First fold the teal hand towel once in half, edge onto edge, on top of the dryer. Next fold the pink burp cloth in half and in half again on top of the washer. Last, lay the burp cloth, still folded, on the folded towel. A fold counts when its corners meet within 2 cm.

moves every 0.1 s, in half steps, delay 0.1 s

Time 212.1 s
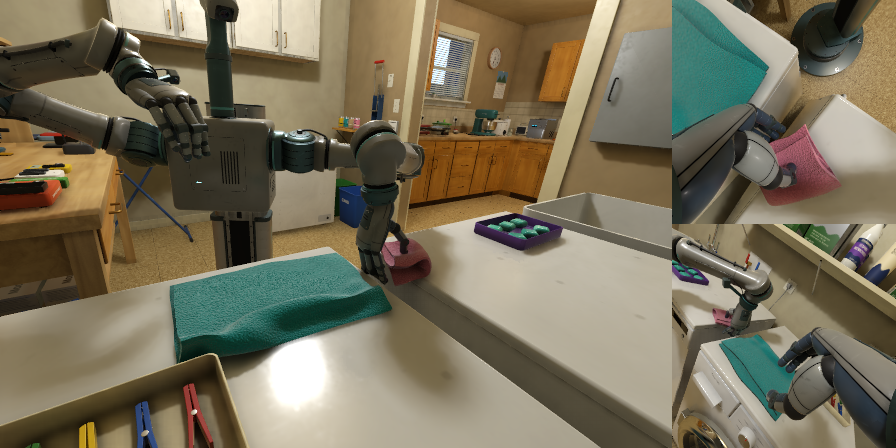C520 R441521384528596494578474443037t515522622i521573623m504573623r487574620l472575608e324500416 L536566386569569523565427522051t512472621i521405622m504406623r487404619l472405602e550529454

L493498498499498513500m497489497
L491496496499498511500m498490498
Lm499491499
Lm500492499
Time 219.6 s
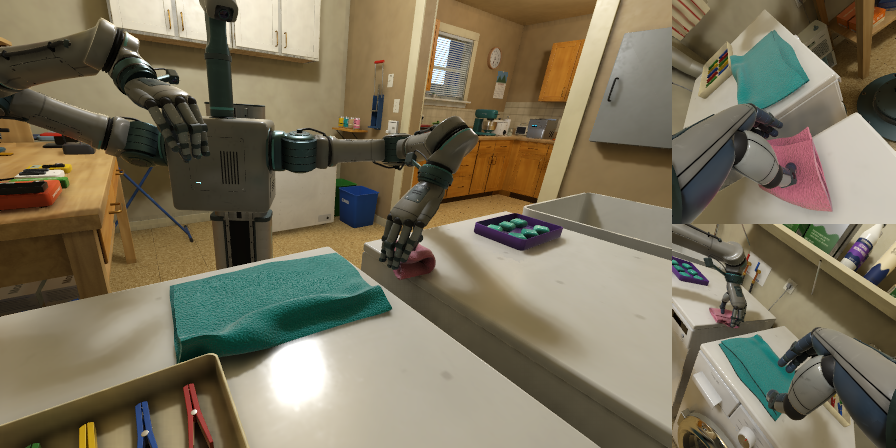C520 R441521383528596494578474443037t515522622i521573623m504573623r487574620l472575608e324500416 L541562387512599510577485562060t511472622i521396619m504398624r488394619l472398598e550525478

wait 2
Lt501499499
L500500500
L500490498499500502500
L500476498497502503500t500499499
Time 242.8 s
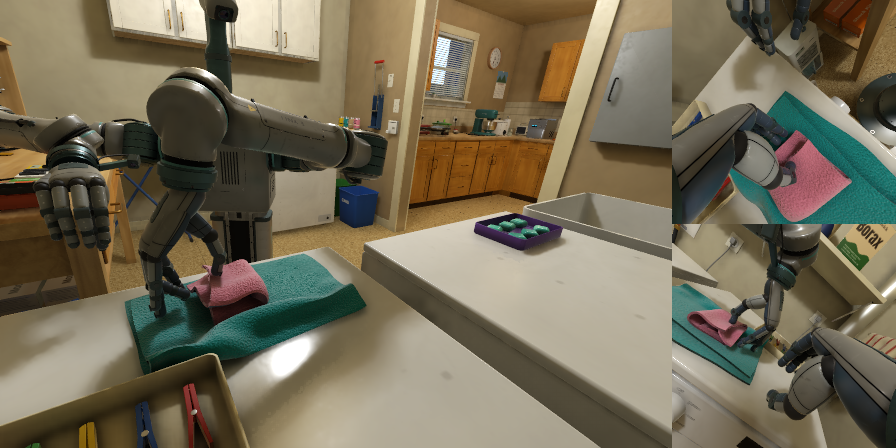C520 R417549353528588462552453429036t515522622i521573623m504573623r487574620l473575608e311518425 L458557344539590520580456542038t512470621i521414623m504420622r487389617l471396597e515521403

L477492483493500512500
L487496489
L495498497499500502500
hold
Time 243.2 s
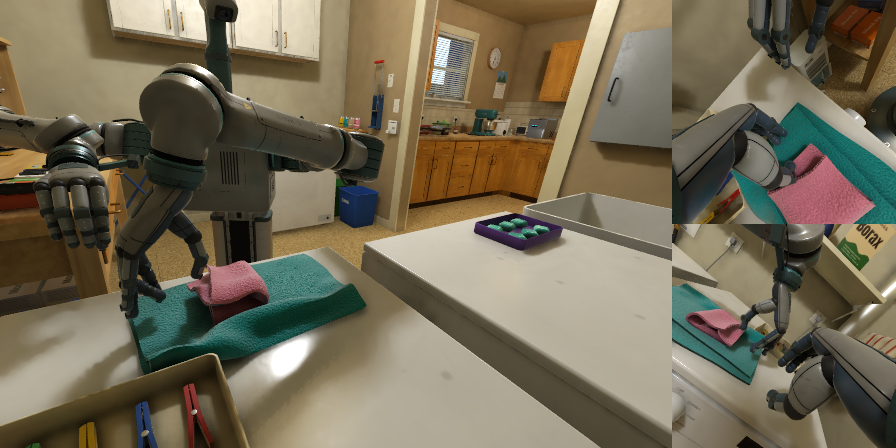C520 R417549353528588462552453429036t515522622i521573623m504573623r487574620l473575608e311518425 L452555339531594516583465544039t512470621i521414623m504420622r487389617l471396597e514522402

hold
Lt497516502m500491501r499494496l498496497
Lt493535501i500517500m500483500r498494497l496495496
Lt494533500i501517500m500483500r498494496
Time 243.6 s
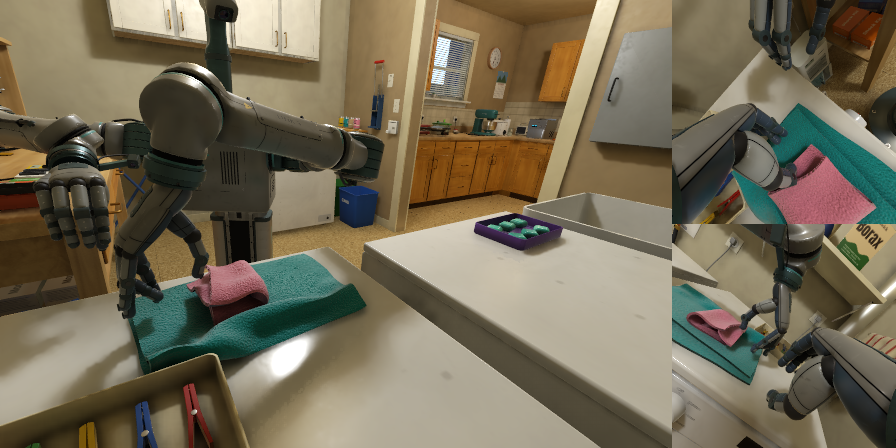C520 R417549353528588462552453429036t515522622i521573623m504573623r487574620l472575608e311518425 L452555339530594516583466544048t511478622i521415623m504415623r486386616l470394596e514522402

Lt495526498i501517500m500483499r499494496l497496496
Li500515498m500483497r499493495l498496496
Li499515497m500483496r499489492l498494495
Li499516496m500483495r499488491l497493493
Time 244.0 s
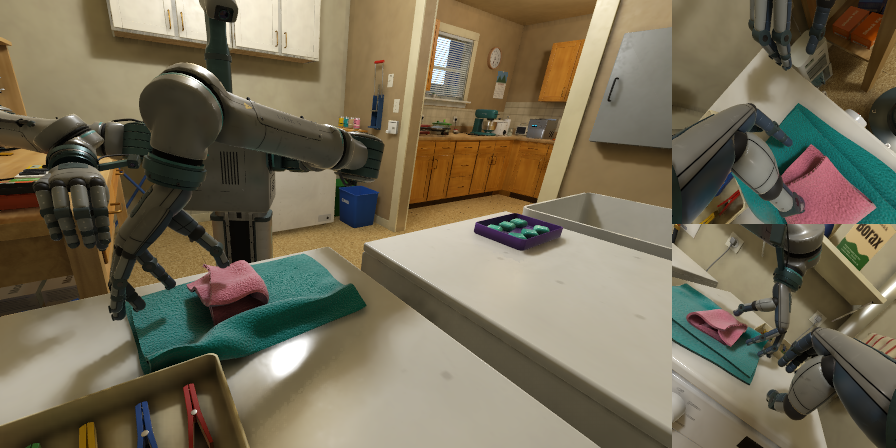C520 R417549353528588462552453429036t515522622i521573623m504573623r487574620l472575608e311518425 L452555339530594516583466544079t505509621i522437623m504393621r485378611l466389591e514522402

Li499512496m500483493r499488490
Lm500484492r499491492
Lm500485492
Lm500490494r500498498
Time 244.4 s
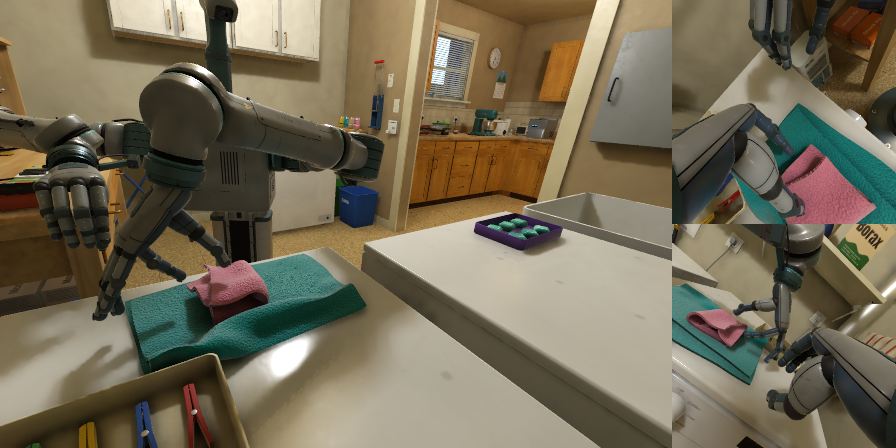C520 R417549353528588462552453429036t515522622i521573623m504573623r487574620l472575608e311518425 L452555339530594516583466544084t504510621i521452618m504372613r483364599l463382585e514522402

Lm500492495
L498500500498502500500m500494496
L490502502486506495500m500495497
L483506506475510490500m500496497e509510504
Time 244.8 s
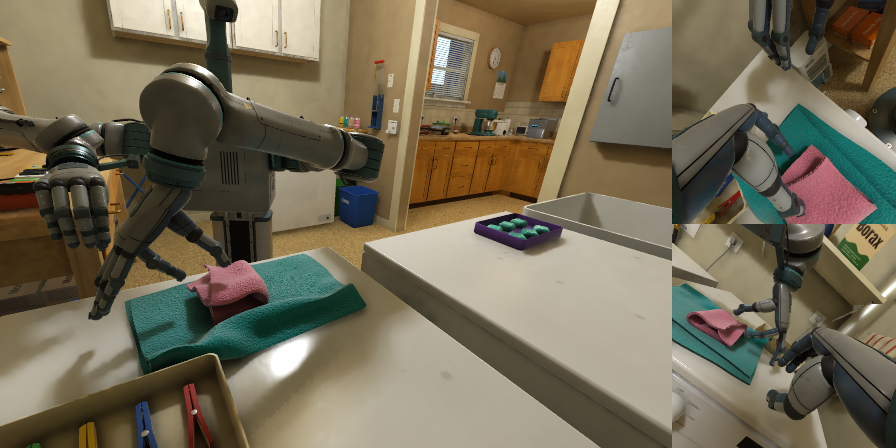C520 R417549353528588463552453429036t515522622i521573623m504573623r487574620l472575608e311518425 L452555339531594514583466544089t504510621i521452618m504361607r483363598l463382585e514522402

L484508512470512487500m500496497
L491512513468512487500
L498512515468512487500
L502512518470512487500
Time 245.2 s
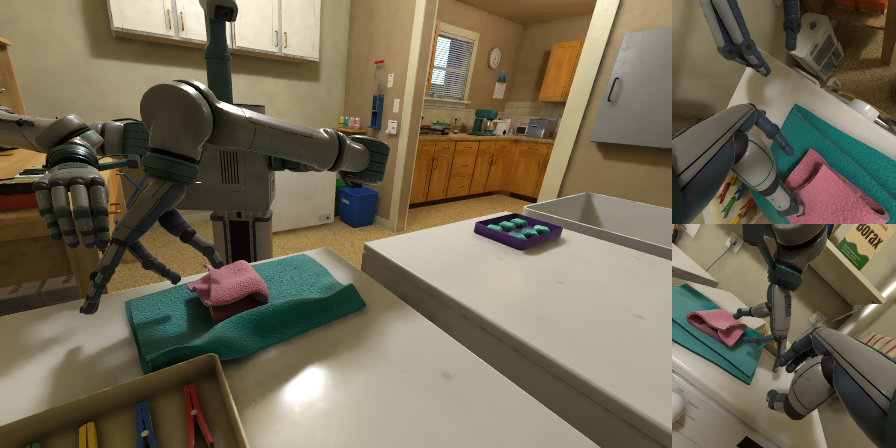C520 R417549353528588463552453429036t515522622i521573623m504573623r487574620l473575608e311518425 L449557341540591490584468544091t504510621i521452618m504357603r483363598l463382585e517523404

L509512520476510487500
L517510520483508490500
L523506519490504494500e528514520
L525504516
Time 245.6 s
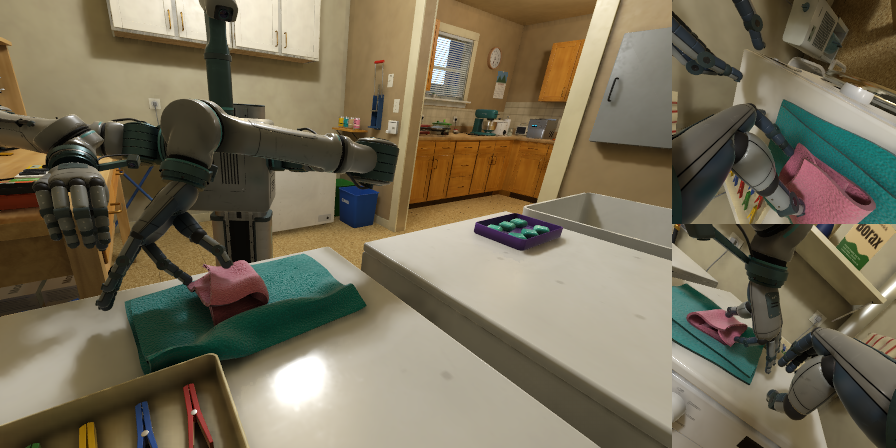C520 R417549353528588463552453429036t515522622i521573623m504573623r487574620l472575608e311518425 L452559344547584472584468544091t504510621i521452618m504356603r483363598l463382585e523524408

L524502515500500500500
L522500513
L515500509
hold
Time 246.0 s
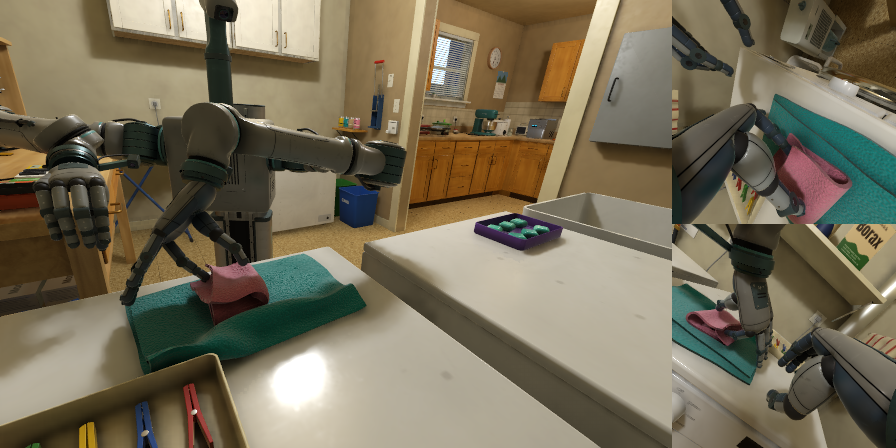C520 R417549353528588463552453429036t515522622i521573623m504573623r487574620l473575608e311518425 L457559347547584472584468544091t504510621i521452618m504356603r483363598l463382585e528526412

hold
hold
L507500502
L514500507
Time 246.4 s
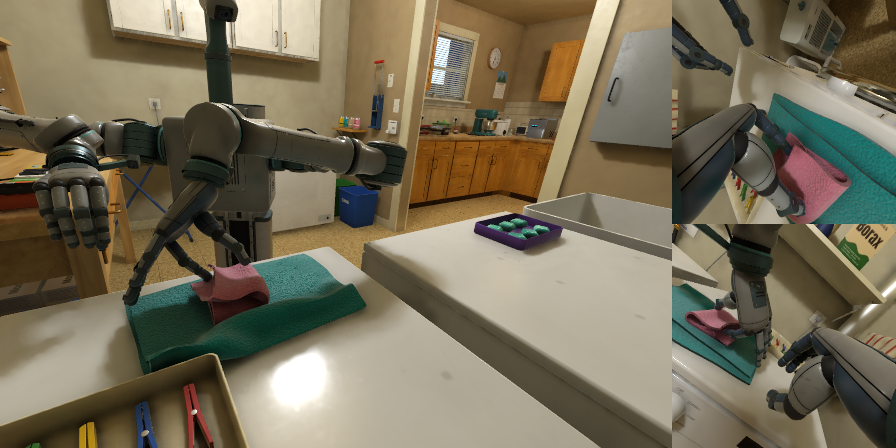C520 R417549353528588463552453429036t515522622i521573623m504573623r487574620l473575608e311518425 L458559347547584472584468544091t504510621i521452618m504356603r483363598l463382585e528526412

L517500510
L516500513
L510500508
hold
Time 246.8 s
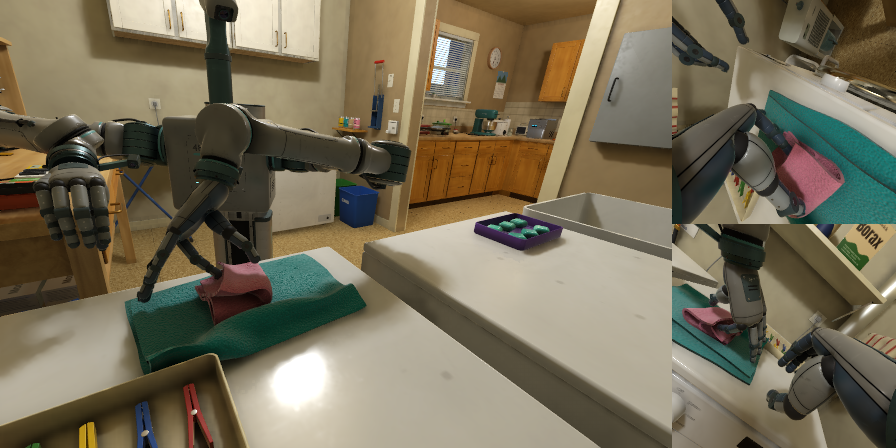C520 R417549353528588462552453429036t515522622i521573623m504573623r487574620l472575608e311518425 L461559350547584472584468544091t504510621i521452618m504356603r483363598l463382585e531526415

hold
L502500500502498510500
L504500499503496522500
L506500500502496526500
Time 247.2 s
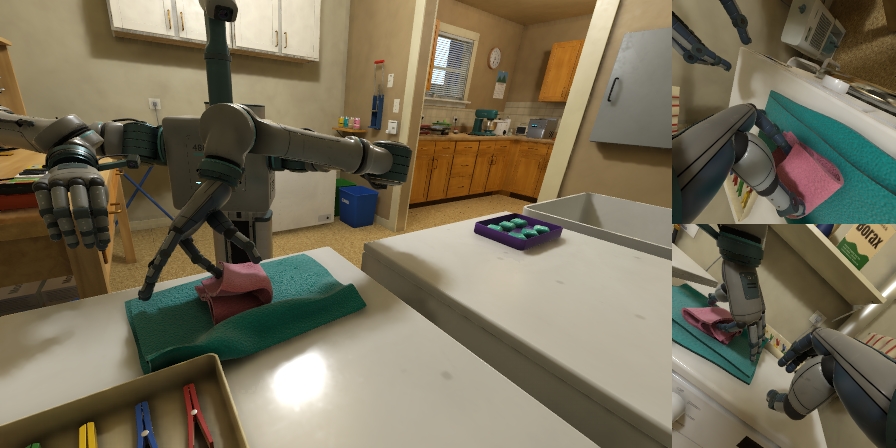C520 R417549353528588463552453429036t515522622i521573623m504573623r487574620l472575608e311518426 L461559350545585472584470544091t504510621i521452618m504356603r483363598l463382585e532526416

L504498501500498525500
L502500500500498516500
hold
hold
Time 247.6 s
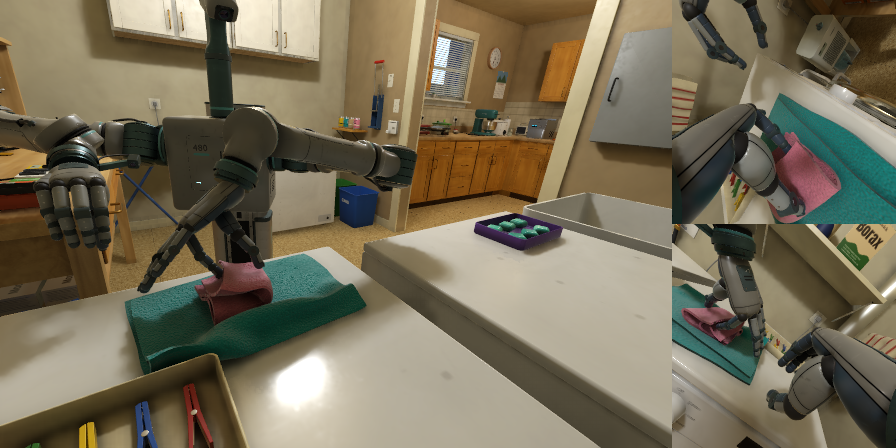C520 R417549353528588462552453429036t515522622i521573623m504573623r487574620l472575608e311518425 L462560350531592474587484546091t504510621i521452618m504356603r483363598l463382585e536528421

hold
Lt500504498
Lt500500499
Lt502490501
Lt502490501
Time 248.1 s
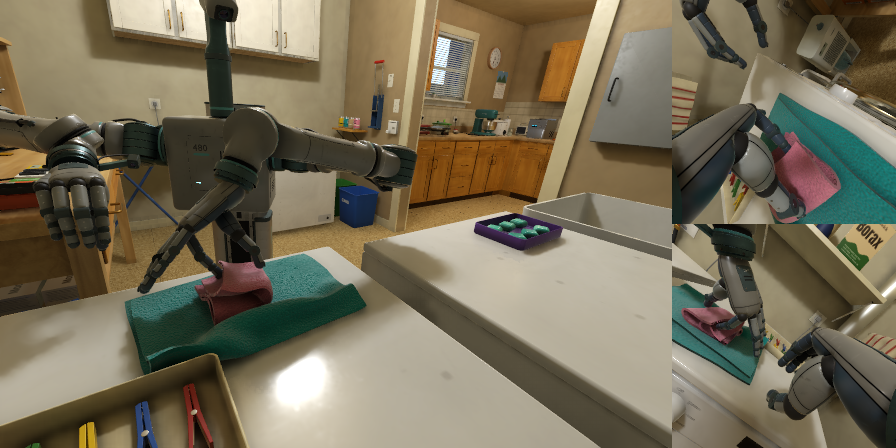C520 R417549353528588462552453429036t515522622i521573623m504573623r487574620l473575608e311518425 L462560350531592474587484546093t505512620i521452618m504356603r483363598l463382585e536528421

Lt501492501
hold
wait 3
Lt499510499
Lt500504500
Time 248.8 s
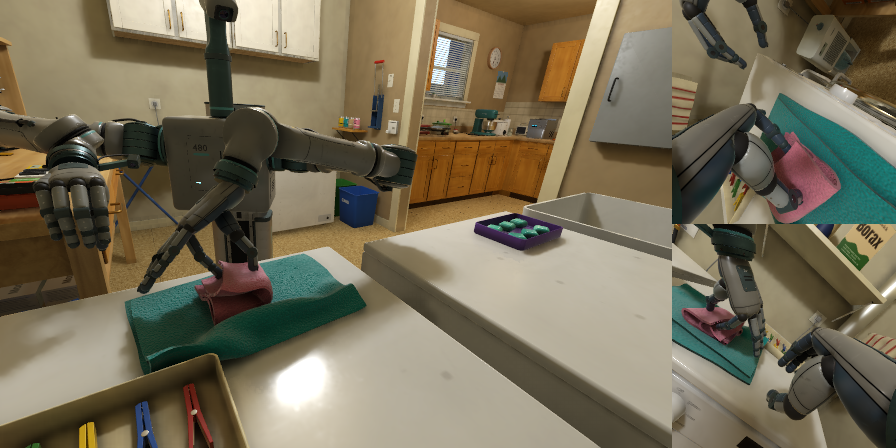C520 R417549353528588462552453429036t515522622i521573623m504573623r487574620l473575608e311518425 L461560350531592474587484546083t506501621i521452618m504356603r483363598l463382585e536528421

Lt501497500
Lt501496502
hold
Lt500499501
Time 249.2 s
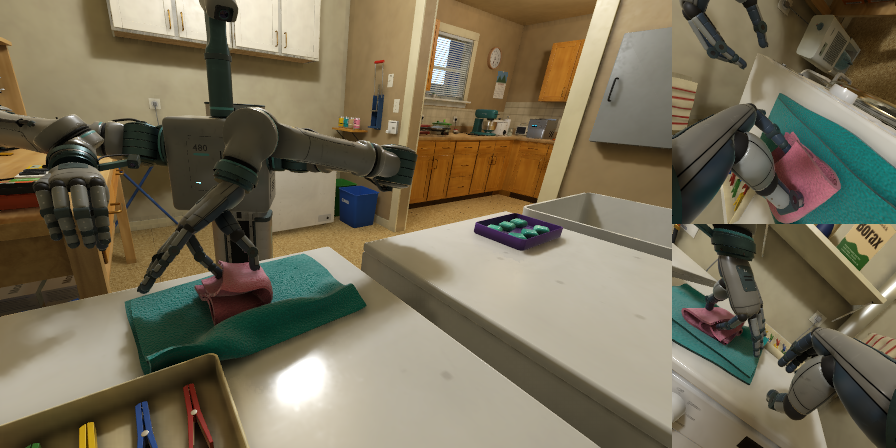C520 R417549353528588462552453429036t515522622i521573623m504573623r487574620l473575608e311518425 L461560350531592474587484546084t506503621i521452618m504356603r483363598l463382585e536528421

hold
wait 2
L492500494t500501500e496506491
L486500485e487508483
L483502480
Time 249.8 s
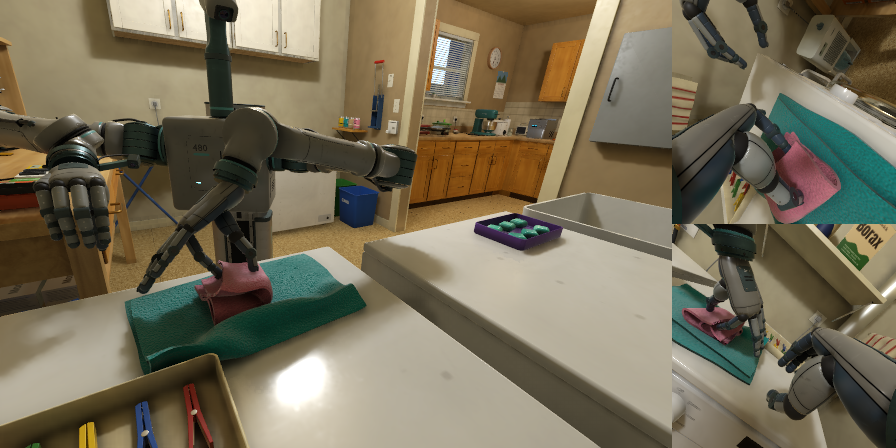C520 R417549353528588462552453429036t515522622i521573623m504573623r487574620l472575608e311518425 L461560350531592474587484546083t506502622i521452618m504356603r483363598l463382585e536529420

L483500482
L491500488
L497500497
hold
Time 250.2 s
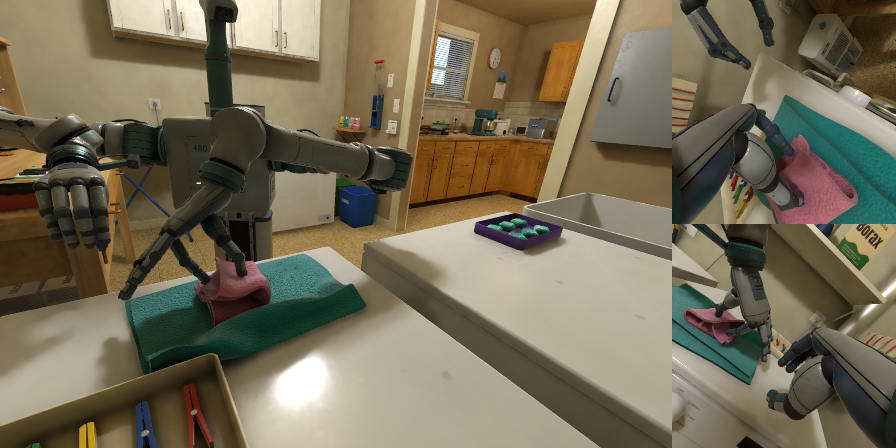C520 R417549353528588463552453429036t515522622i521573623m504573623r487574620l472575608e311518425 L458560346531592474587484546084t506503623i521452618m504356603r483363598l463382585e532529417

hold
hold
hold
L493492496508500490500
L487484491516500482500
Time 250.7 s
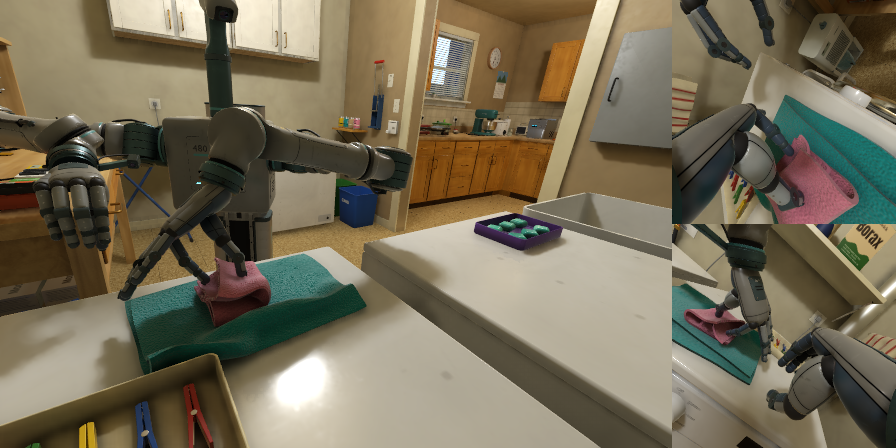C520 R417549353528588462552453429036t515522622i521573623m504573623r487574620l473575608e311518425 L458560346531592474587484546084t506503623i521452618m504356603r483363598l463382585e532529417

L483480488517498479500
L484478492517498477500
L486476495517498477500
L488474495517498477500
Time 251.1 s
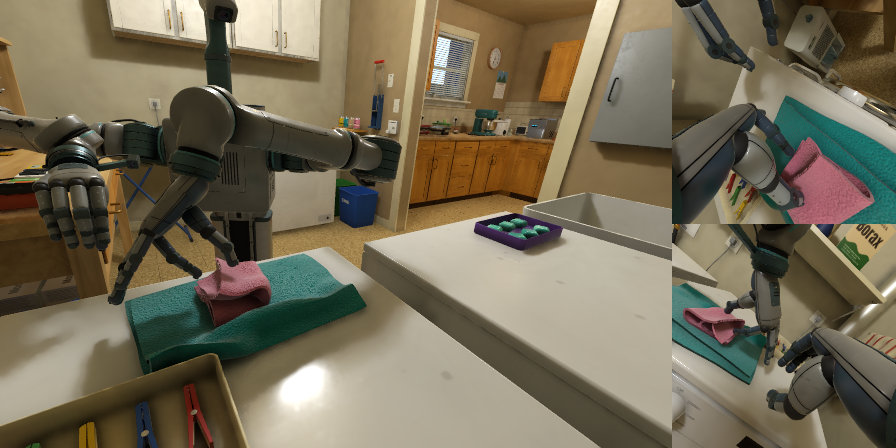C520 R417549353528588463552453429036t515522622i521573623m504573623r487574620l472575608e311518425 L455556344542589484584468544084t506503623i521452618m504356603r483363598l463382585e523522408

L488474495517496477500
L489476497516496480500e447470476
L493486498511498487500
hold
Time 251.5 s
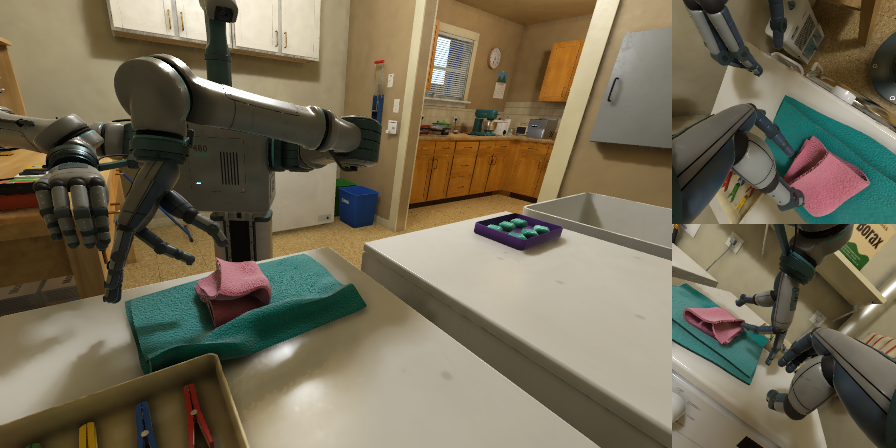C520 R417549353528588462552453429036t515522622i521573623m504573623r487574620l472575608e311518425 L453550344558582498575448540084t506503623i521452618m504356603r483363598l463382585e511514402

L502500500
hold
Lt500502500i500499500l500499499
Lt500503500i500492503m500507506r500501501
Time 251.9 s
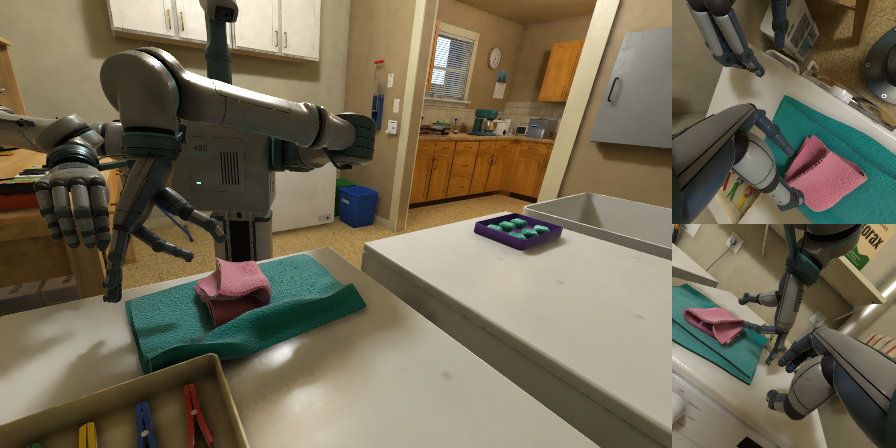C520 R417549353528588462552453429036t515522622i521573623m504573623r487574620l473575608e311518425 L453549344559581500574445539084t506503623i521452618m504356603r483363598l463382585e509513401

Lt503505500i499475506m499538519r500521514l501506506
L500500500t505504500i498461504m500582510r503565518l506534518
Lt506504499i497459499m502594482r506591495l514568509
Lt506503499i496473496m503566471r507581467l517575483
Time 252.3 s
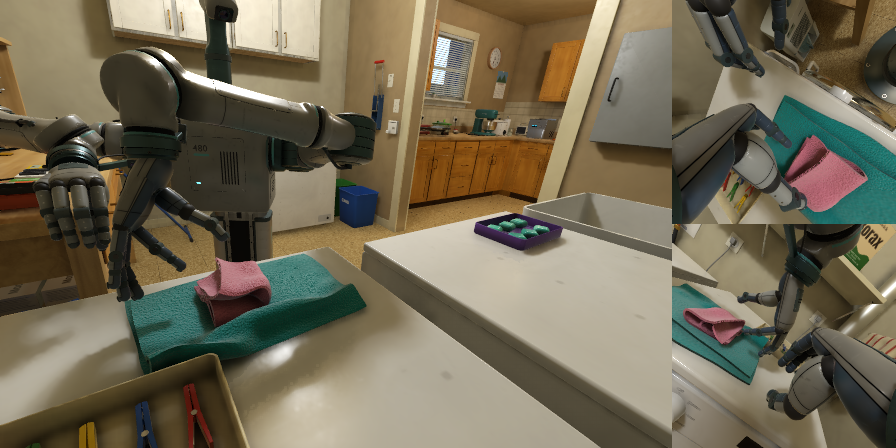C520 R417549353528588462552453429036t515522622i521573623m504573623r487574620l473575608e311518426 L453549344559581500574445539080t509507623i520429624m503395622r484387614l465391593e509514401

Li497482495m502530471r505543467l511551473
Li498491497l505521476
Lm500504493l502504493
Lt500493500i499503501m500502496r501503493l502502494
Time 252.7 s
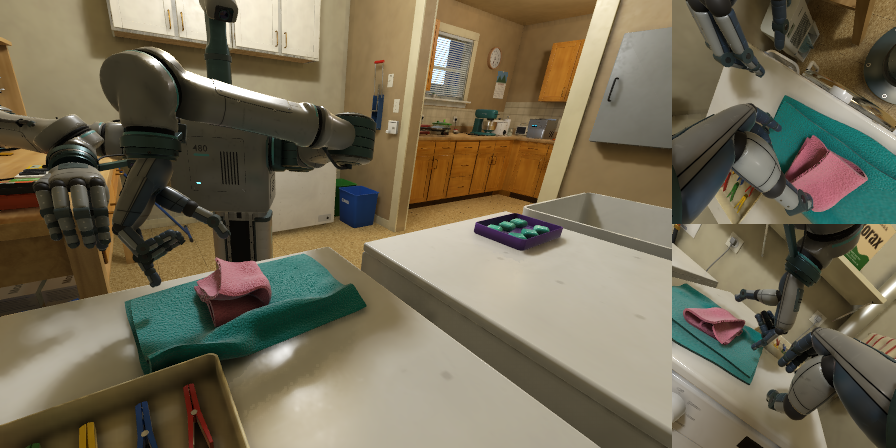C520 R417549353528588462552453429036t515522622i521573623m504573623r487574620l472575608e311518426 L453549344559581500574445539065t515510622i516399619m506462590r491466585l480465577e509513401

Lt500487500i499510503
Lt500487500
Lt500488500i500507502
Lt500489500i500510502
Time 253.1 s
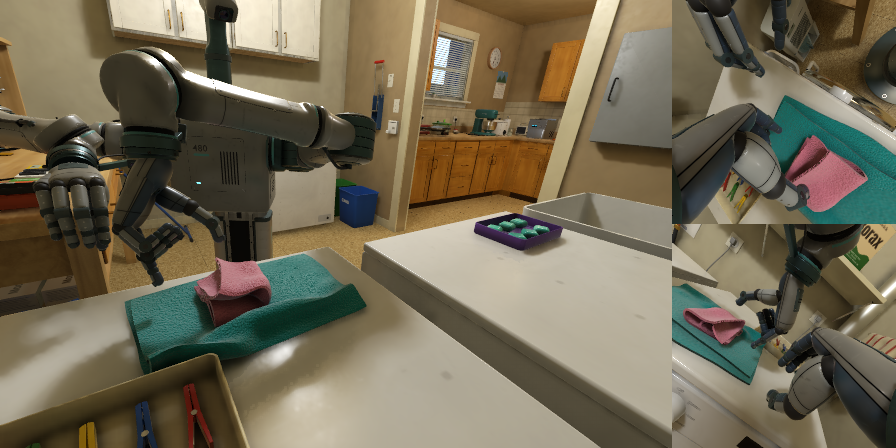C520 R417549353528588462552453429036t515522622i521573623m504573623r487574620l472575608e311518425 L453549344559581500574445539050t515499622i515405621m506464587r492469579l482467571e509513401

Lt500490500i500511502
Lt500493500i500512501
Lt500495500i500513500
Lt500496500i500511500
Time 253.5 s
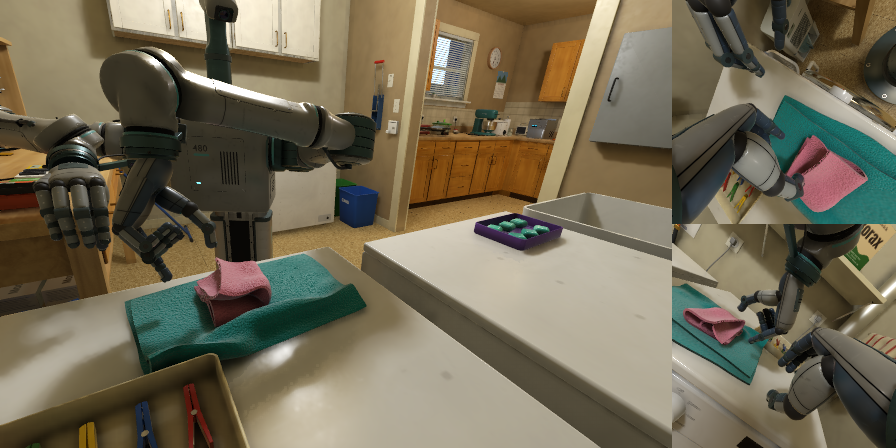C520 R417549353528588462552453429036t515522622i521573623m504573623r487574620l473575608e311518425 L453549344559581500574445539032t515487622i515417623m506464586r492469579l482467571e509513401

Lt500496500i500512500
Lt500495500i500504500
Lt500493500i500505500
Lt500492500
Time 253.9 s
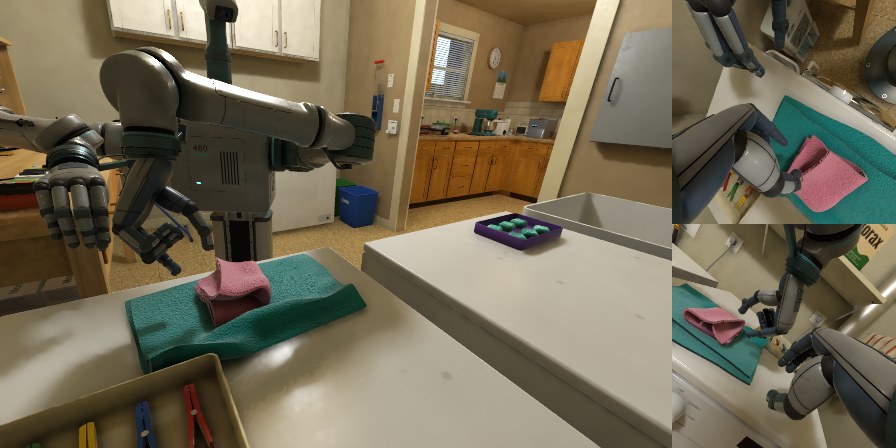C520 R417549353528588462552453429036t515522622i521573623m504573623r487574620l472575608e311518425 L453549344559581500574445539020t515482622i515430623m506464586r492469579l482467571e509513401

Lt500499500
Lt501492498i501511498m500500499r500500498l501500499
Lt500496500i499500500m500500501r500500499l501500500
Lt501491498i501508499m500500499r500500498l500500499
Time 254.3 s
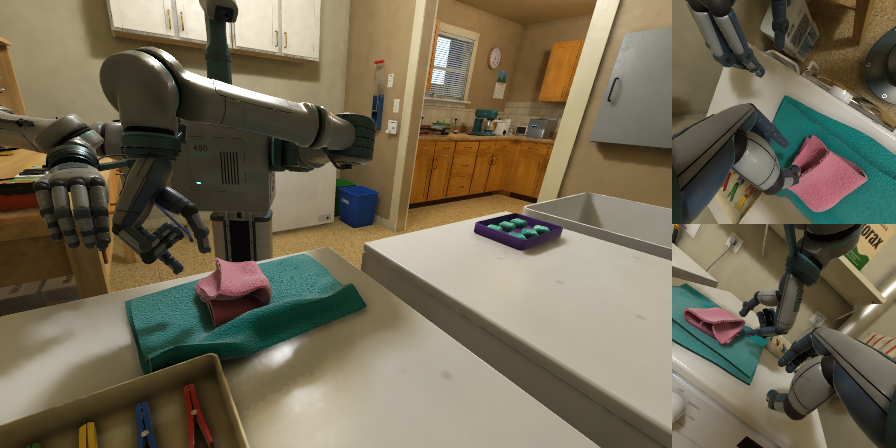C520 R417549353528588462552453429036t515522622i521573623m504573623r487574620l473575608e311518425 L453549344559581500574445539014t515477622i515433623m506464586r492469579l482467571e509513401

L503506503502498501500t501484495i502514496m501502496r500501496l501501497
L506510509504496501500t500501500i500496500m501500500r499500500l500500501
L507514511506496500500m500499502
L506514509506496500500t499509503
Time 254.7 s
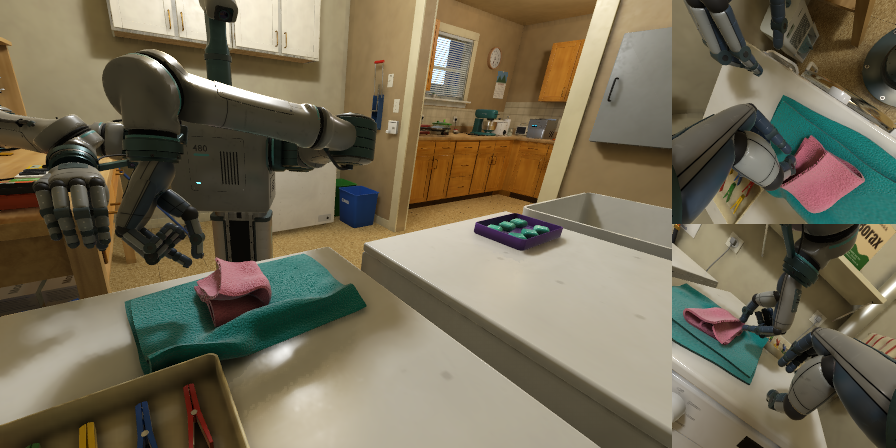C520 R417549353528588462552453429036t515522622i521573623m504573623r487574620l472575608e311518426 L453550345559581502574445539000t516463619i517445620m507465584r492469576l482468568e510514402

L506514509506494500500
L506512509506494500500
L508512508506496500500
L508512508506496500500
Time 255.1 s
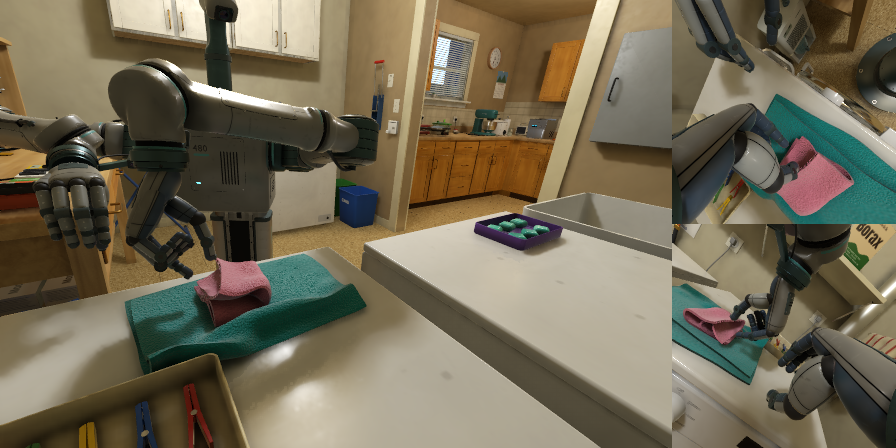C520 R417549353528588463552453429036t515522622i521573623m504573623r487574620l473575608e311518426 L455553347558581508573444539009t515472622i516433622m506463587r491469579l482468570e511514402

hold
L500502502
hold
hold
L510500506
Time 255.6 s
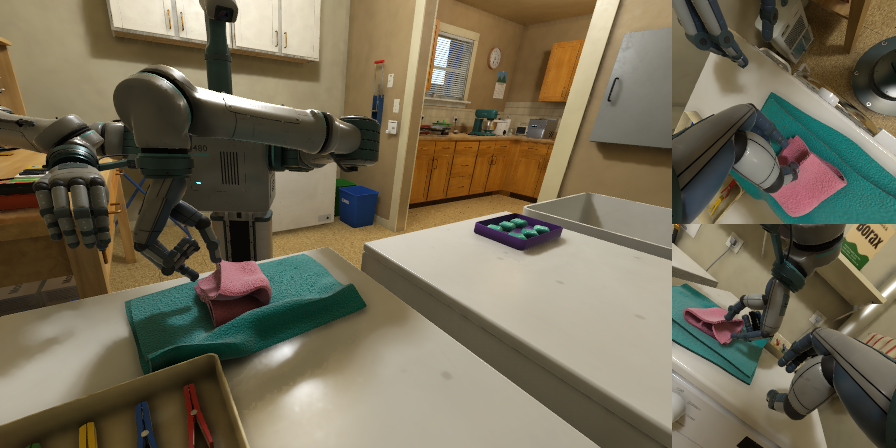C520 R417549353528588462552453429036t515522622i521573623m504573623r487574620l473575608e311518426 L456555348558581511572443539010t515472622i516433622m506463587r491469579l482468570e512515402

L519502510
L522502513
L522502513e521508511
L521500511e521510511
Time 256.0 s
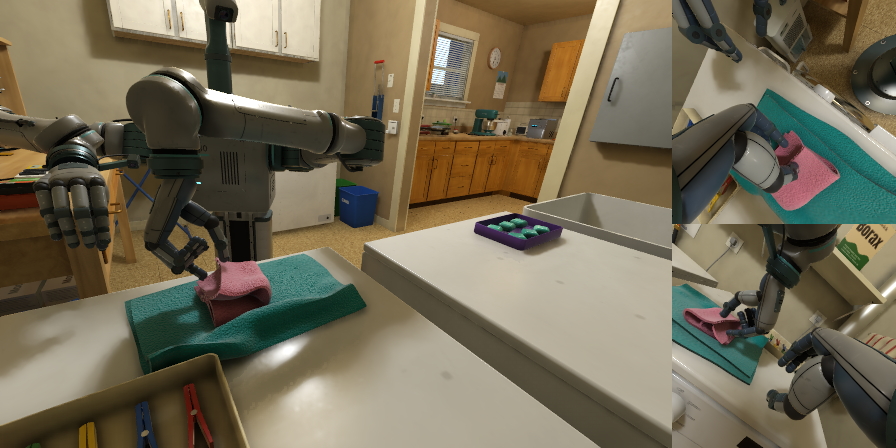C520 R417549353528588463552453429036t515522622i521573623m504573623r487574620l472575608e311518426 L458555350558581511572443539010t515472622i516433622m506463587r491469579l482468570e515515404

L519502512
L519502512500502500500
L517502510
L512500507
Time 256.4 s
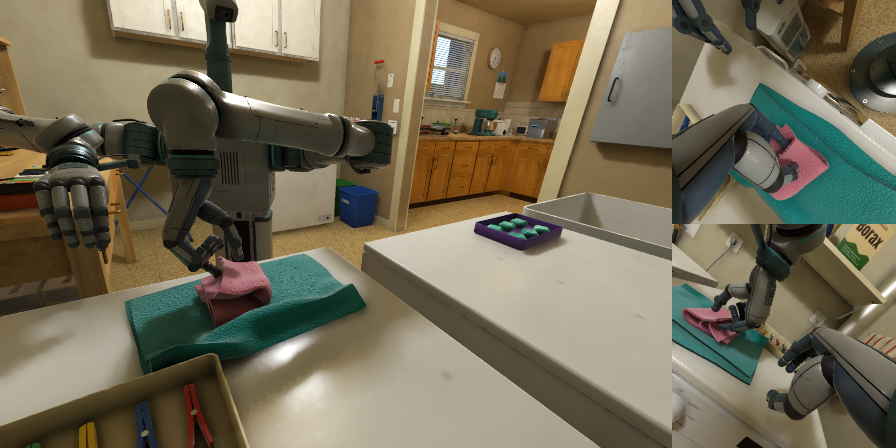C520 R417549353528588462552453429036t515522622i521573623m504573623r487574620l472575608e311518426 L463556353558581511573443538010t515472622i516432622m506463587r491469579l482468570e520516407

hold
hold
hold
L485498489500498502500
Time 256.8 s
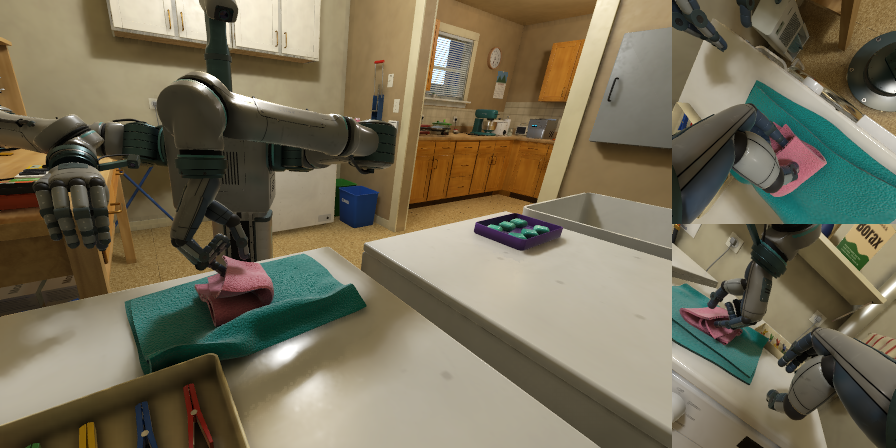C520 R417549353528588463552453429036t515522622i521573623m504573623r487574620l473575608e311518426 L465556354558581510573443538010t515472622i516432622m506463587r491469579l482468570e521516408

L470494479500498506500
L467484477495496514500
L477476481493490522500
L487472489493488529500e516514508
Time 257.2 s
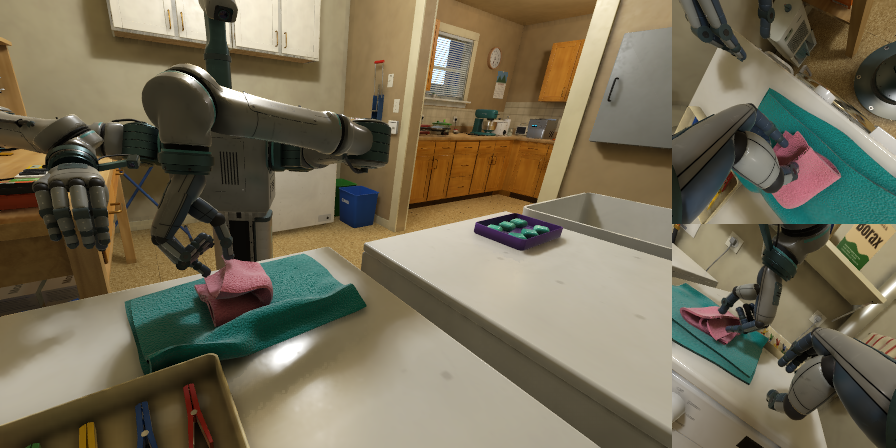C520 R417549353528588463552453429036t515522622i521573623m504573623r487574620l473575608e311518425 L459553349552585510576449541010t515472622i516432622m506463587r491468579l482468570e518516406

L497476495491486531500
L504480499491486531500
L507480502493488531500
L514484507493488529500
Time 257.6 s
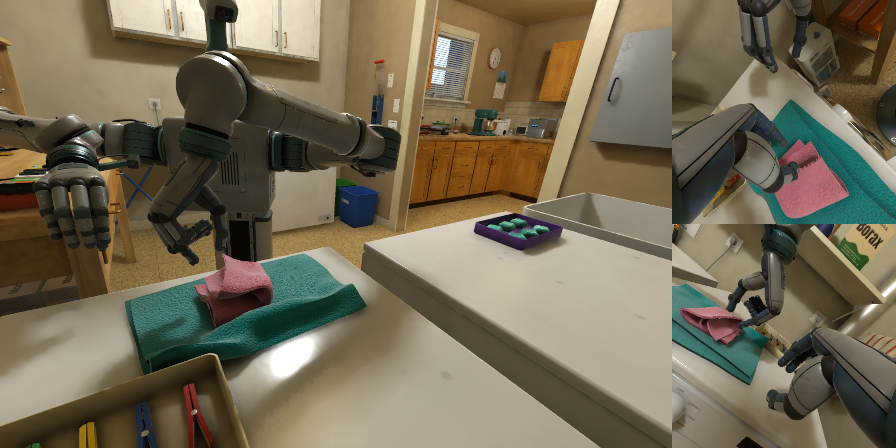C520 R417549353528588463552453429036t515522622i521573623m504573623r487574620l473575608e311518426 L458549348530595509580470552010t515472622i516432622m506463587r491469579l482468570e523518409

L519486510491486529500
L527488516491486531500
L530492519493488529500
L519496512496492517500
